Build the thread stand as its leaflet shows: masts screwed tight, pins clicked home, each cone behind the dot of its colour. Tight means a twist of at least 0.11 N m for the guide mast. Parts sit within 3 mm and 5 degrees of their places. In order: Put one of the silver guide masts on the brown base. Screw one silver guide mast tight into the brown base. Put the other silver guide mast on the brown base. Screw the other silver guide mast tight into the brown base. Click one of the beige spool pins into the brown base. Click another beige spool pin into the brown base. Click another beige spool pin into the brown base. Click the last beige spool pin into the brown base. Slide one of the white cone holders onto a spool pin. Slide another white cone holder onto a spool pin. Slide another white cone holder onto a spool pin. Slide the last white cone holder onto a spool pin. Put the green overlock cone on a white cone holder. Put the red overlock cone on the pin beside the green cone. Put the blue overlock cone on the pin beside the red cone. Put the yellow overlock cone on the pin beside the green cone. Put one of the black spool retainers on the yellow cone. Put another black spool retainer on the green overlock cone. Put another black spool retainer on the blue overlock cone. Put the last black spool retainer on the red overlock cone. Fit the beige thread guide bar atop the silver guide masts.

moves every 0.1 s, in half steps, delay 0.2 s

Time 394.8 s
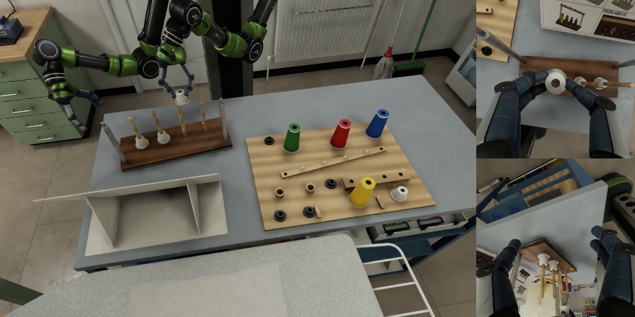C553 R358681441541591494513501599110t500435646i512562647m488563647e402669504 L446651432512587453403502477024t500521646i512480646m488480646e503658508

L497508499
L501506502
hold
hold
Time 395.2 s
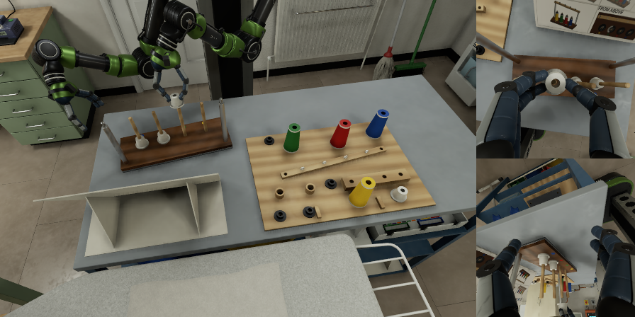C553 R358681441541591494513501599110t500435646i512562647m488563647e402669504 L443653431512587452403501478024t500521646i512480646m488480646e503658509

hold
L503500501
L503502503501500502500
L505506502503500503500
L505508502
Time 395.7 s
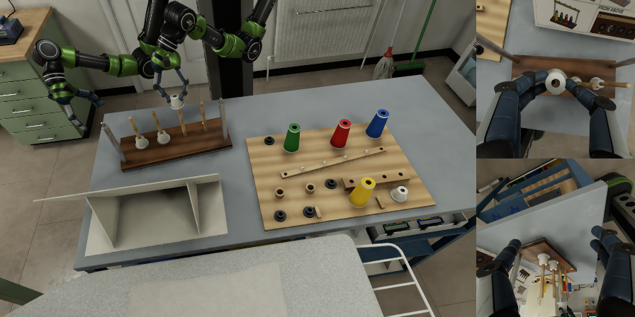C553 R358681441541591494513501599110t500435646i512562647m488563647e402669504 L444654431511587453403501478024t500521646i512480646m488480646e503658509

L505508502505500502500t500493498m500504499
L503508503505500502500
L502506504506500504500
L501504502
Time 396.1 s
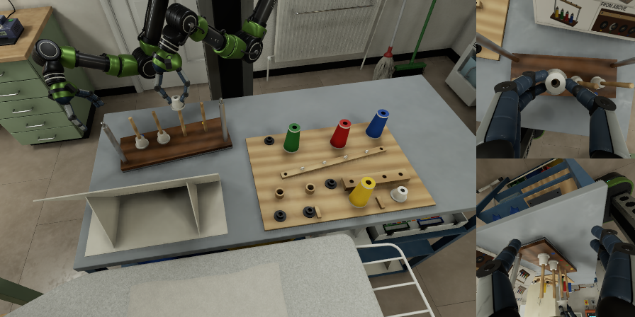C553 R358681441541591494513501599110t500435646i512562647m488563647e402669504 L444655431511589455403500478024t500521646i512480646m488479646e504659508

L501504502
hold
L502502504
hold
